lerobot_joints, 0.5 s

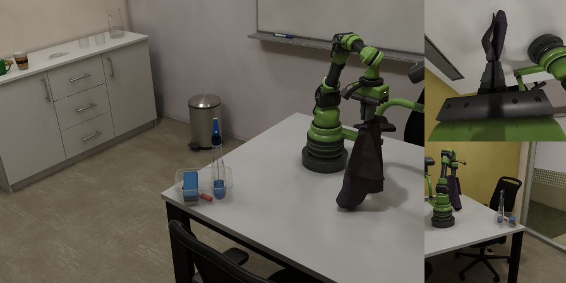R joints -52 21 74 -32 103 26, 198 248 340, 0 0 -100, -12 -99 0, 3. Camera 1471 820 960, -64 -62 -46, -67 74 -6
{"j1.pos": -51.6, "j2.pos": 20.6, "j3.pos": 73.8, "j4.pos": -32.4, "j5.pos": 103.3, "j6.pos": 26.1, "grip.pos": 3}

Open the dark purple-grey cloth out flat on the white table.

{"j1.pos": -53.4, "j2.pos": 22.4, "j3.pos": 62.0, "j4.pos": -39.2, "j5.pos": 117.6, "j6.pos": 26.0, "grip.pos": 4}
